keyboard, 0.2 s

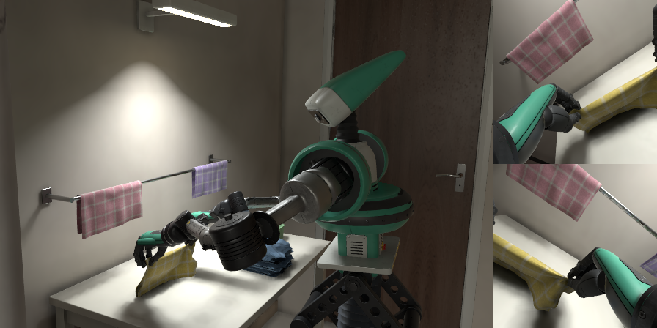R -182 485 1417, -35 93 8, -82 -35 45, 0, tips 17 40 124, 22 53 126, 3 49 124, -11 47 119, -27 49 109. L -276 487 1232, -26 94 23, 82 34 -45, 0, tips 15 -45 122, 24 -55 125, 5 -55 124, -12 -47 119, -27 -51 109. Base. Camera 1414, 0 15 99, 100 -1 0

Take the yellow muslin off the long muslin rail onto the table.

R> d18 f12 s9 i1 j1 L> d18 f12 s10 i1 j1
